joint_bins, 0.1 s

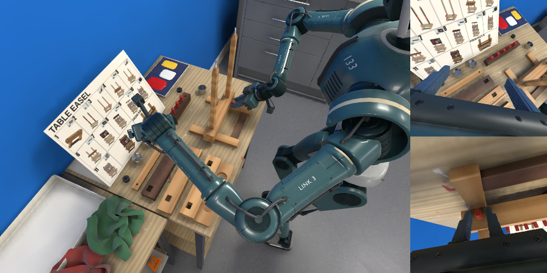R joints 61 32 -110 115 6 -79 -75, 425 -97 44, 69 1 -72, -2 100 -1, 28. L joints 63 58 -57 87 91 -62 -24, 590 287 247, 45 -45 -77, -70 -71 0, 110. Torso joints 423. Base. Camera 248 690 921, 21 -53 -82, -92 -39 1

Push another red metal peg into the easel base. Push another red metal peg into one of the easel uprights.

128 128 128 128 128 128 128 64 128 128 128 128 128 128 128 255 128 128 128 128
